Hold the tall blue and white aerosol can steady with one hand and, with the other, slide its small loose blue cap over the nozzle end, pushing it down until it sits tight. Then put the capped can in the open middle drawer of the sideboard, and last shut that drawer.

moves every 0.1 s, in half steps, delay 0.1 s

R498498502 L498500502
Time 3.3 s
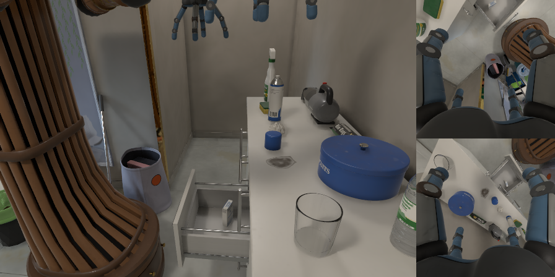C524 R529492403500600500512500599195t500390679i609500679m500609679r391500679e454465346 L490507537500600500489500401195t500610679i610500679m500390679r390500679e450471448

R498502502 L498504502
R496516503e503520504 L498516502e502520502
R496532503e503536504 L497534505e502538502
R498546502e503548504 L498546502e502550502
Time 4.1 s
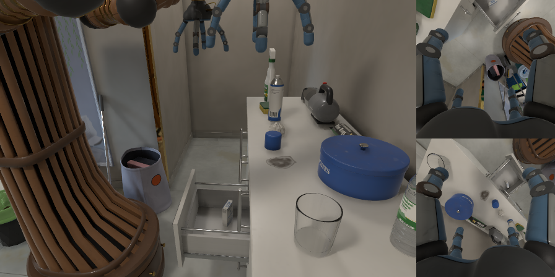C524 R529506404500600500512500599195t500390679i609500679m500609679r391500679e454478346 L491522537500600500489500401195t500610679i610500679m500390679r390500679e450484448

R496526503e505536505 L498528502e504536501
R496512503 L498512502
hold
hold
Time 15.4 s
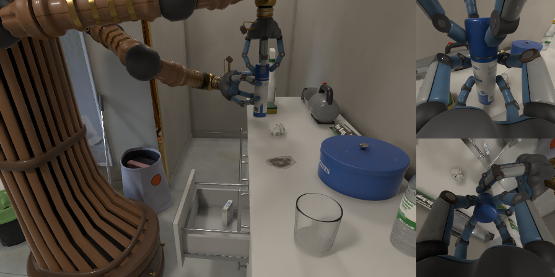C524 R552538505500600500512500599050t500466678i534500678m500535679r464500678e479480432 L550561507587506452469430435068t500545677i542490676m506457676r459507676e448522451

R496516499 Lt502480492
R496518499t500522489i466502482m498465480 Lt502480492r526475487
R496516499 Lt502480491
R495516497 Lt500482492i474512488m496530487r528493487
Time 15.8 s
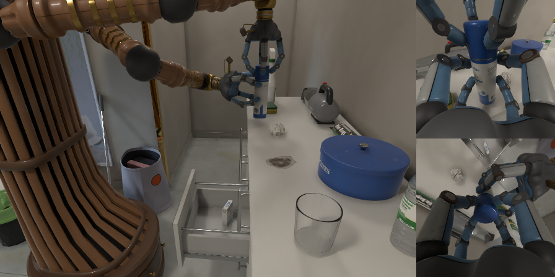C524 R552540506500600500512500599050t500466677i534500678m500536679r464500678e479481432 L550562507587507452469431435069t500543677i541488676m504455677r458507676e448522452

R495516497
Ri466499481m500464480r535500481
hold
hold
R495502497e499496504
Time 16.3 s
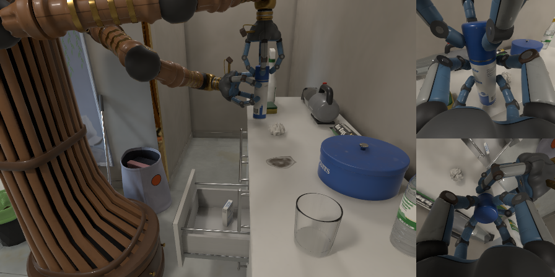C524 R552540506500600500512500599050t500467677i534501678m500536679r464500678e479482432 L550562507587507451469431435066t500542676i539485675m506457676r460509675e447523451

R495492497e499492506
R495488497 L498492500498500500500
R495488497 Lm493527488r524490489
R495488497
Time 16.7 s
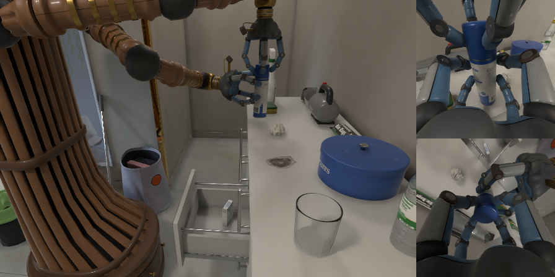C524 R552539506500600500512500599050t500467677i534500678m500536679r464500678e479480433 L550561507587506452468431434065t500542676i540485675m507458676r461510675e447522451

hold
R494492499 Li474513489m491526489r523489490
R494492499
hold
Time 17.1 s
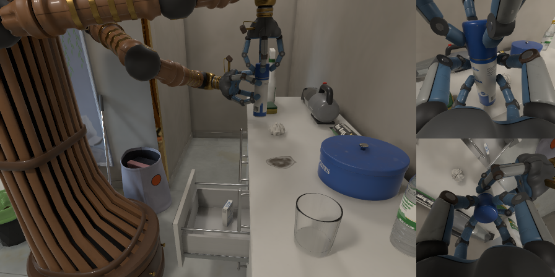C524 R552538506500600499512501599050t500467677i534500678m500536679r464500678e479479433 L550560507587506451468431435065t500543676i540486675m508458676r462510675e447522451

hold
R496498499500500500500
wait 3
R496498499 Lt500482493m490525490r523490490
hold
hold
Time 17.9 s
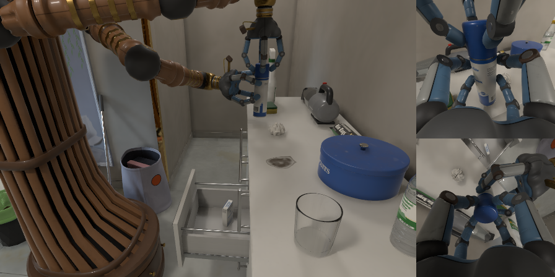C524 R552538506500600499512501599050t500467677i534500678m500536679r464500678e479480433 L550560507587506451468431435065t500543676i540486675m508458676r462510675e447522451

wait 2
Rt500511495i482500492m500481492r519500492
Rt500499500i499500500m500499500r501500500
Ri501500500m500501500r499500500
Rt500499500i501500500m500501500r499500500
Rt500498499i502500499m500501499r499500499
Rt500497500i502500500m500501499r499500499
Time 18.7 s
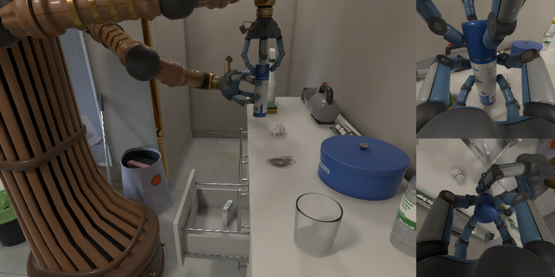C524 R552538506500600499512501599055t500465677i535501678m500539680r461501679e479480433 L550561507587506451468431435065t500543676i540486675m507458676r462511675e447522451

Rt500491501i510500500m500508499r492499499
Rt500488502i513499501m501512499r488499500
Rr490499500
Rm500504500r496500500
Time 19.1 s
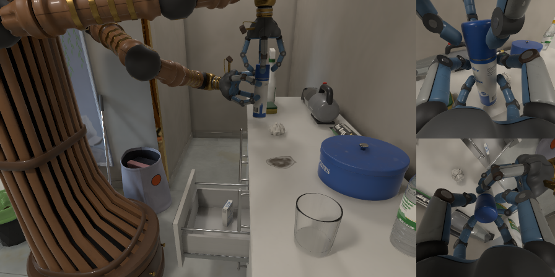C524 R552538506500600499512501599070t500456678i543500678m500546679r454500678e479480432 L550561507587506452469431435065t500543676i540486675m507458676r461511675e448522452

Rt500498500
Ri501500500
R498484498t500499500
R498460498
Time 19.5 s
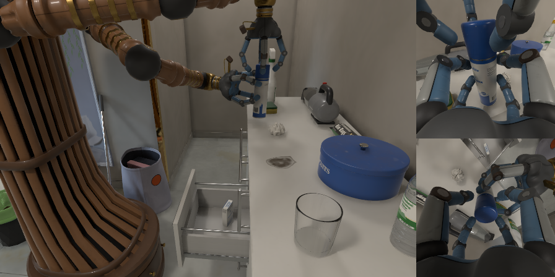C524 R552538506500600499512501599079t500451679i549500679m500550679r450500679e479480432 L550561507587506452469431435065t500543676i540486675m507458676r461511675e448522452

R493438491
R488428475
R482436448e501470451 L488498498504504499500m490525490r523488491
R474460419e503482411 L471498492510510501500
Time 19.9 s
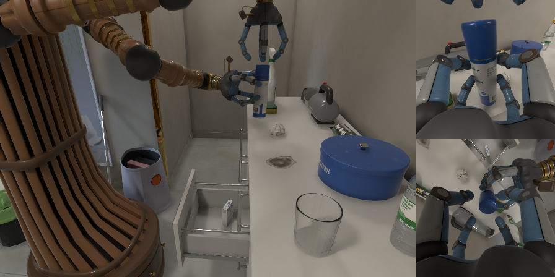C524 R551525502500600499512500599080t500451679i549500679m500550679r450500679e478474431 L550561507587506451469431435065t500543676i540485675m507458676r461511675e448522452

R470478401e503496393 L449500485516514500500
R469486399e497502395 L433502481520520501500
R470492401e492504400 L425510483524526501500i475515489m492525489r524487489
R472494401e486506403 L425514485526526500500
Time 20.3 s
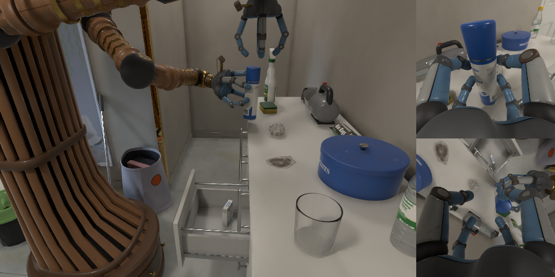C524 R546520484501600499512500599080t500451679i549500679m500550679r450500679e478471408 L540562504582513444462438431065t500543676i539485675m506458676r461511676e443528451

R471496399e482508406 L431522484526528500500e458578514
R471496395e478508406 L437530483524528501500e441606527
R471494395e468490408 L447540481524528499500e429622541
R469494395e461476411 L456550478524528497500e423624554
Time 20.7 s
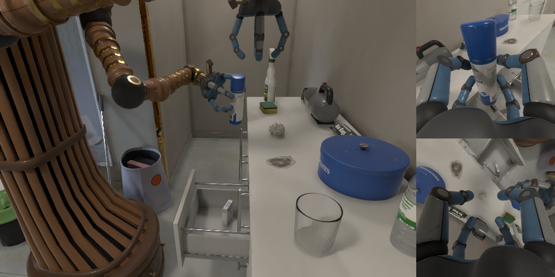C524 R539519459501600500512500599080t500451679i549500679m500550679r450500679e474472385 L524569500568528432447454429065t500543676i539485675m506458676r461511675e432545453

R472494407e465482422 L464560477523530495500i476516489r524486489e431606556
R477496426e472496443 L472570476521530493500e449578550
R486498456 L478578477521528495500
R495498482 L480584475521528495500
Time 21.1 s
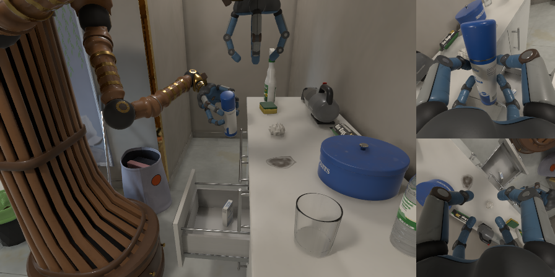C524 R534518440501600500512500599080t500450679i549500679m500550679r450500679e465468366 L516583494553538424431468435065t500543676i539485675m506458676r461511675e417567464

R498498498 L478588475521528495500
L476592477524526497500
L473594480524524497500
L467592483522524497500t500482492i476517489r524485489
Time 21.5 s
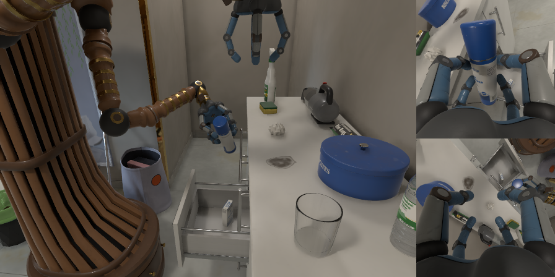C524 R534518439500600500512500599080t500450679i549500679m500550679r450500679e464468364 L512604488538550423417481447065t500543676i539485675m506458676r461511675e408578473

L465592483522524497500
L465594481522522497500
L466592477521524493500
L470590472521526491500
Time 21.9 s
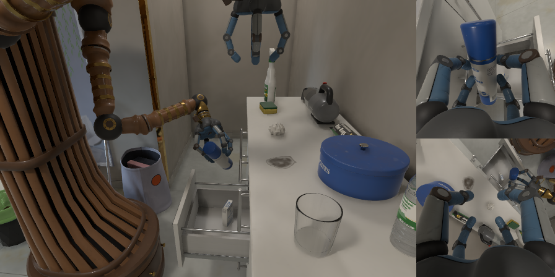C524 R534518439500600500512500599080t500450679i549500679m500550679r450500679e464468365 L504626483526561426409491460065t500542676i539485675m506458676r461511675e398586480

L478588471521526489500
L487582467518526485500
L495572466516526482500
L503562465513526480500i476518489m493525490r524484489e501510520
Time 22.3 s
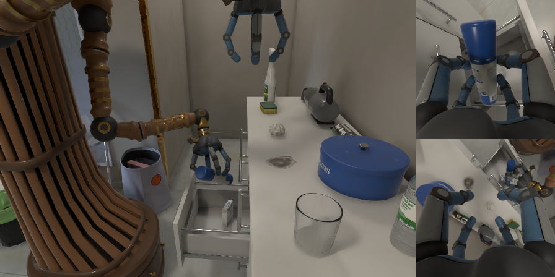C524 R534518439500600499512501599080t500450679i549500679m500550679r450500679e464468365 L500643477519569430403503477065t500542676i539485675m506458676r461511675e390590488

L508550469512524482500e508506515
L508536475510520484500e509508517
L506520483506512489500
hold
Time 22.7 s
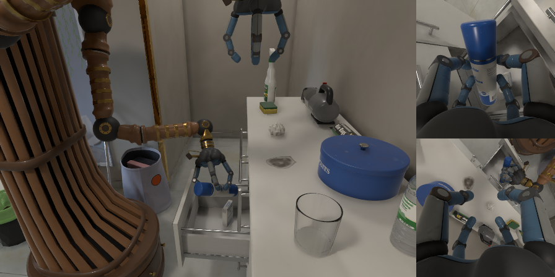C524 R534518439500600500512500599080t500450679i549500679m500550679r450500679e464468365 L502656470515573433402518498065t500543676i539485675m507458676r461511675e390592492

L498496500500500498500
hold
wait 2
Li475519489r524483489
R499498504 L500496502
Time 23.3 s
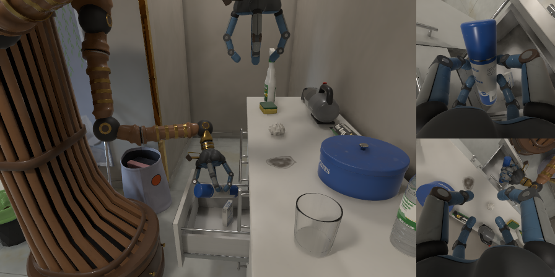C524 R534518439500600500512500599080t500450679i549500679m500550679r450500679e464468365 L502657469516573433402520498065t500543676i539485675m507458676r461511675e390593493

hold
R499498504
hold
hold
L507510495505506495500
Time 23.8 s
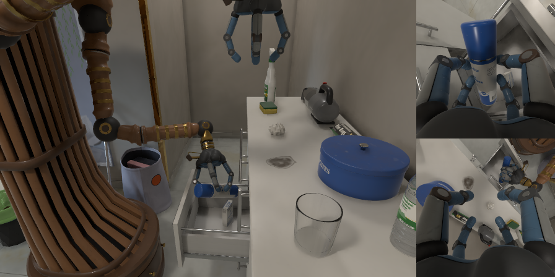C524 R534518440500600499512501599080t500450679i549500679m500550679r450500679e465468365 L502657469516573433402519498065t500543676i539485675m507458676r461511675e390593493

L514522486508514489500
L513528480514518484500
L509530477517520477500
L500526472517522475500
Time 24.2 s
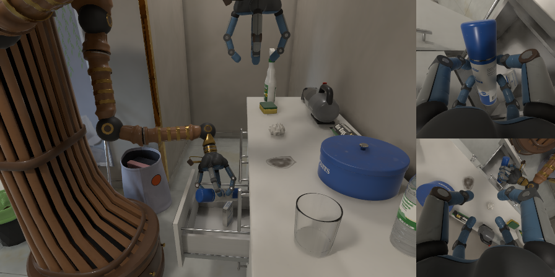C524 R534518440500600499512501599080t500450679i549500679m500550679r450500679e464468365 L505661466515576436404526508065t500543676i539485675m507458676r461511675e392594496

L494524471517524475500
L494526471519526475500i475520489m491524490r524482489
L500528472517526479500
L508530475516528486500e530496496
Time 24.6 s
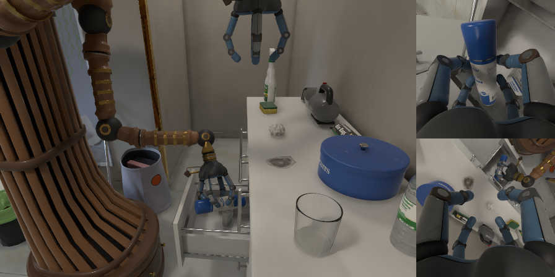C524 R534518440500600500512500599080t500450679i549500679m500550679r450500679e464468365 L505668460518581444413540530065t500543676i539485675m507458676r461511675e389596501

L517532475515528492500e548484471
L525536478514524496500e563472448
L532542481514520498500e574464441
L534548483516516498500e576464455
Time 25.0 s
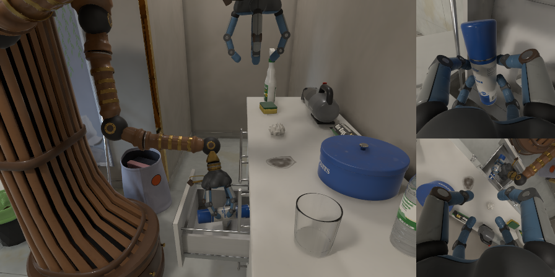C524 R534518440500600499512501599080t500450679i549500679m500550679r450500679e465468365 L508676454512586450425541552065t500543676i539485675m507458676r461511675e398593496

L533564491520504495500e563474475
L527574502523492493500
L509560509529494494500
L495538511536500497500
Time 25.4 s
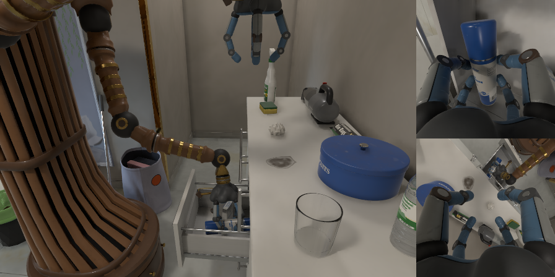C524 R534518439500600500512500599080t500450679i549500679m500550679r450500679e464468365 L516691453511592462428534561065t500543676i539485675m507458676r461511675e412587489

L488524512536508499500
L483516509535514501500
L483514507533516503500i475521489
L484514504529514504500
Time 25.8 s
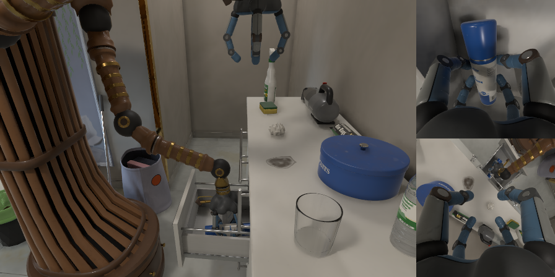C524 R534518439500600500512500599080t500450679i549500679m500550679r450500679e464468365 L514699455510598486433517572065t500543676i539485675m507458676r461511675e415585487

L488518504519510503500
L492516503508506501500
L496506503
hold
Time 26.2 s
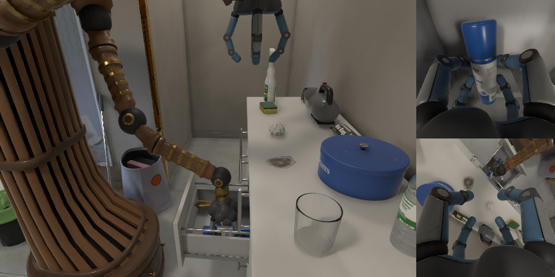C524 R534518439500600500512500599080t500450679i549500679m500550679r450500679e465468365 L512703456507600500439504579065t500543676i539485675m507458676r462511675e421582486

hold
L498498500500500500500
hold
hold
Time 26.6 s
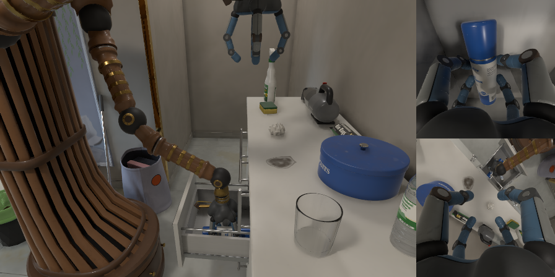C524 R534518439500600500512500599080t500450679i549500679m500550679r450500679e464468365 L512703456507600500439504579065t500543676i539486675m508459676r462511675e421582486

Lt500487495i480510492m495518494r517487493
Lt500496499i494504499m498505499r505496499
Lt500501500i501500500m500499500r499500500
Lt500502500i501501500
Lt500502500i501501500m499499500r498499500
Lt500502500i502502500m499498500r497499500
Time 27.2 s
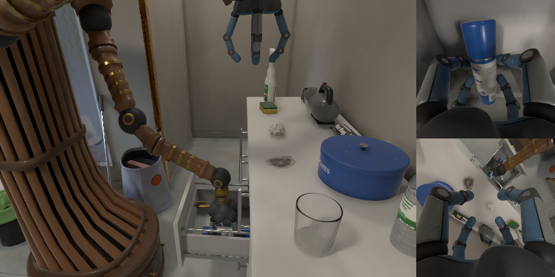C524 R534518439500600500512500599080t500450679i549500679m500550679r450500679e465468365 L512703456507600500439504579069t500545676i542484675m509456677r460512675e421582486

Lt500507500i509504501m497492500r490496501
Lt500515501i517505502m495485501r482495502
Lt500512502i518512503m494487502r484491503
Lt500506502i510511502m495492502r491493502
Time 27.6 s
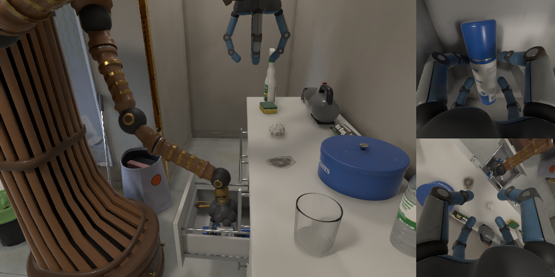C524 R534518439500600500512500599080t500450679i549500679m500550679r450500679e464468365 L512704456507600500439504579084t500553677i550488676m506449677r451508677e421582486

L498494502i502508501r497495501
L500472502496498501500i499504500
L504448501490494499500m499500500r499499500e471508492
L510438499481490495500e461512496
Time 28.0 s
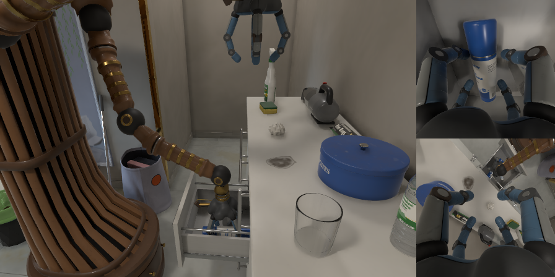C524 R534518439500600500512500599080t500450679i549500679m500550679r450500679e465468365 L512700456507600498438506578098t500559679i559499679m501441679r442501679e419583486

L510434501473486492500e455522512
L499426504470486490500e440538543
L483420507476490487500e428548563
L465418507488498488500e431548583
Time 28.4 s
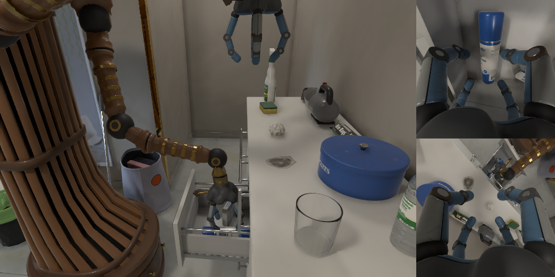C524 R534518439500600500512500599080t500450679i549500679m500550679r450500679e465468365 L513684456515597481432524569098t500559679i559500678m500441679r441501679e406589490

L451422507501504490500e442542589
L440422505507508491500e453532583
L434420505511508492500
L434416507514508496500e487518581
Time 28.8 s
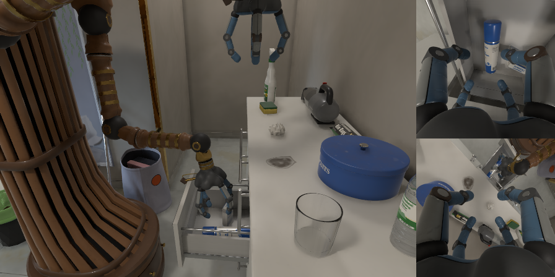C524 R534518439500600500512500599080t500450679i549500679m500550679r450500679e465468365 L502666457523596482436529571098t500559679i559500678m500441679r441501679e392598509

L433412510516508500500e504510568
L423424513514508502500
L411444515513506504500
L401472514511504506500
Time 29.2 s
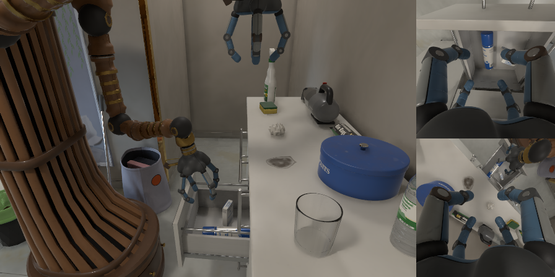C524 R534518440500600500512500599080t500450679i549500679m500550679r450500679e465468365 L487649459524597491441522577098t500559679i559500678m500441679r441500679e390602529

L395496517507500505500e502500581
L394514521505500505500e493498580
L396524521505500505500e492494570
L401540516505498503500
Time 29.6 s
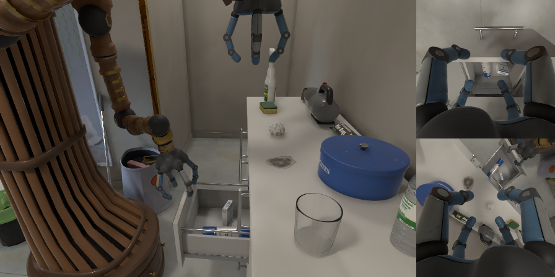C524 R534518440500600500512500599080t500450679i549500679m500550679r450500679e465468365 L464649463522597496441517579098t500559679i559500678m500441679r441500679e391602548

L407558515502496502500
L435574513501498492500
L473584510497500478500
L495574507494500473500
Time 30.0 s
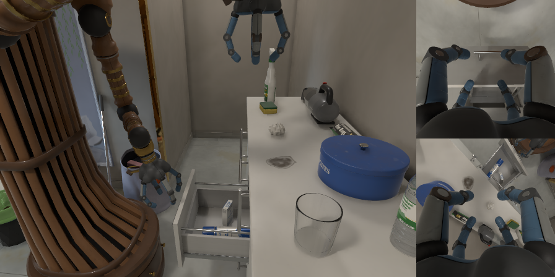C524 R534518440500600499512500599080t500450679i549500679m500550679r450500679e465468365 L449660466526597498440518578098t500559679i559500678m500441679r441500679e390599563

L503552504495500477500e491494523
L502528502496500484500e487498508
hold
L498500500500502498500
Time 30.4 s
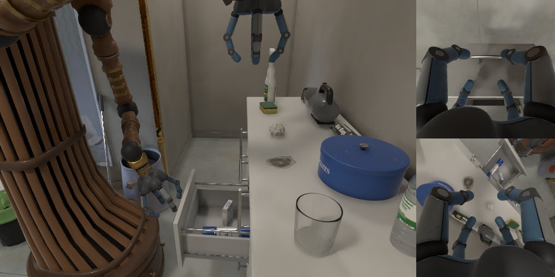C524 R534518440500600499512501599080t500450679i549500679m500550679r450500679e465468365 L449672466542591495444530577098t500559679i559500678m500441679r441500679e388598568

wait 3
L500500502
hold
hold
L502500500
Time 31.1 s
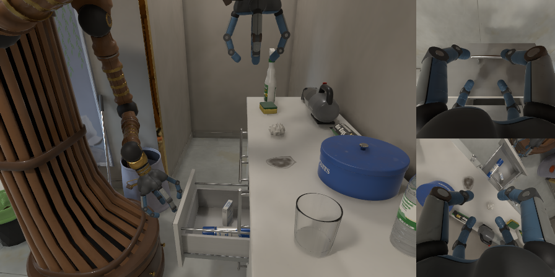C524 R534518440500600499512501599080t500450679i549500679m500550679r450500679e465468365 L450672467542591495444530577098t500559679i559500678m500441679r441500679e388598569

L512500498
L524500497
L530498498
L534498497
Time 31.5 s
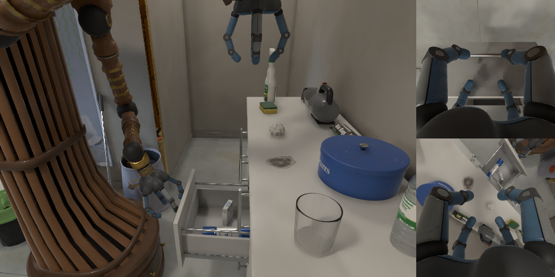C524 R534518440500600499512501599080t500450679i549500679m500550679r450500679e465468365 L452672466542591495444530577098t500559679i559500678m500441679r441500679e388598567

L544500496499498496500
L554502496499498494500m498498500r498497500
L568504494499500490500r498497501
L580506493498500486500
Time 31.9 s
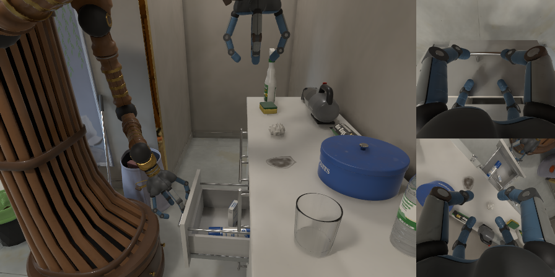C524 R534518440500600499512501599080t500450679i549500679m500550679r450500679e465468365 L461673465544590495445532577096t500559679i559500678m502443679r443501678e388599563

L587506489498500484500r497497501e507506463
L591504489498500484500m497498500e508506458
L589504487498500484500e505508453
L587504489495500482500m497497501
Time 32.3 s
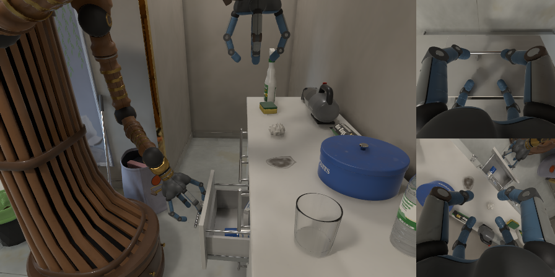C524 R534518440500600499512501599080t500450679i549500679m500550679r450500679e465468365 L480674463553584494448538577097t500559679i559500678m501442678r442501679e389601555

L585502490495500482500
L587502489498500484500
L585502490498500484500r497498500
L581502490498500484500
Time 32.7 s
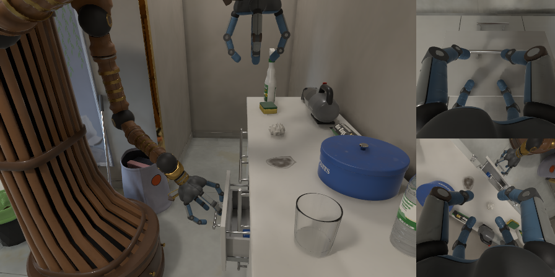C524 R534518440500600499512501599080t500450679i549500679m500550679r450500679e465468365 L500675460562578493453545576097t500559679i559500678m500442679r442500679e389602543

L570502492498500486500m498496501
L556500494498500488500
L542498496
L532498497m499497500
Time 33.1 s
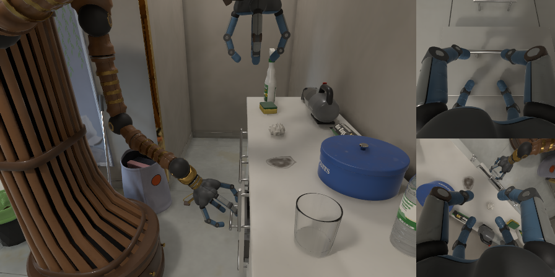C524 R534518439500600499512501599080t500450679i549500679m500550679r450500679e465468365 L516676458569572492457550575098t500559679i559500678m499441679r441499679e390602530

L526498498m500497500
L522498499r499500500
hold
L502498500m501501500r501502500
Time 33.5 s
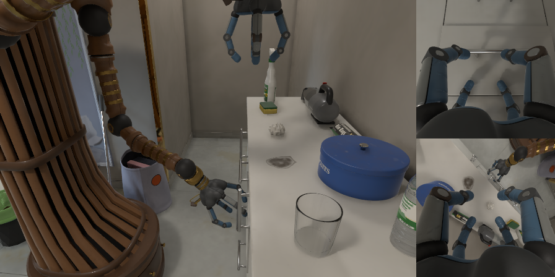C524 R534518440500600499512501599080t500450679i549500679m500550679r450500679e465468365 L523676458570571492458551575100t500559679i559500678m499439679r440498679e392601523

Lm501502500
hold
Lr501500500
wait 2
L496498503
hold
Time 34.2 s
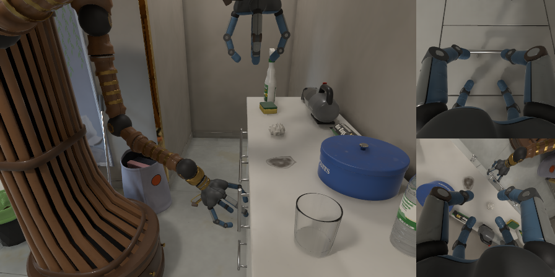C524 R534518439500600500512500599080t500450679i549500679m500550679r450500679e465468365 L523676457570571492458551575099t500559679i559500678m500440679r441500679e392601523

L498498500
hold
hold
L476494503
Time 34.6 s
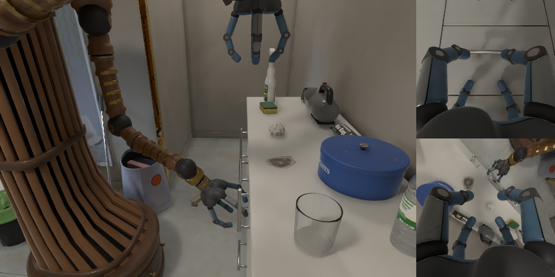C524 R534518440500600500512500599080t500450679i549500679m500550679r450500679e465468365 L523676457570571492458551575099t500559679i559500678m500440679r441500679e392601523

L452488507
L431482510
L419480510
L425484511e497498577
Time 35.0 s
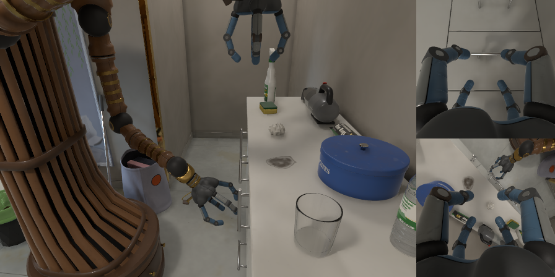C524 R534518440500600500512500599080t500450679i549500679m500550679r450500679e465468365 L511673459570571492458551575099t500559679i559500678m500440679r441500679e390602534

L445490510
L470494504
hold
hold
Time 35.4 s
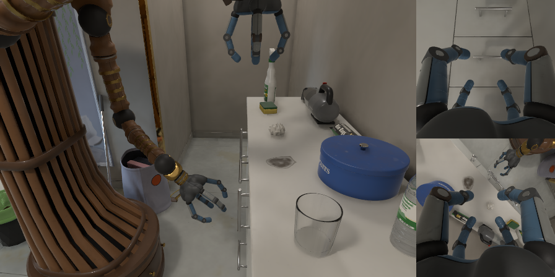C524 R534518440500600499512501599080t500450679i549500679m500550679r450500679e465468365 L501671460570571492458551575099t500559679i559500678m500440679r441500679e389602547

hold
L498498502
hold
hold
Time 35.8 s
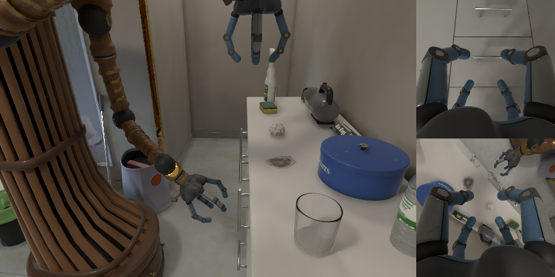C524 R534518440500600499512501599080t500450679i549500679m500550679r450500679e465468365 L501671460570571492458551575099t500559679i559500678m500440679r441500679e389602547

hold
hold
hold
hold
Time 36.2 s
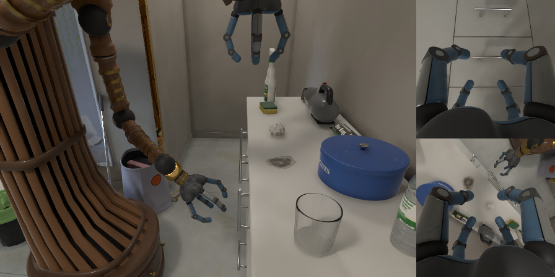C524 R534518440500600499512501599080t500450679i549500679m500550679r450500679e465468365 L501671460570571492458551575099t500559679i559500678m500440679r441500679e389602547

hold
hold
hold
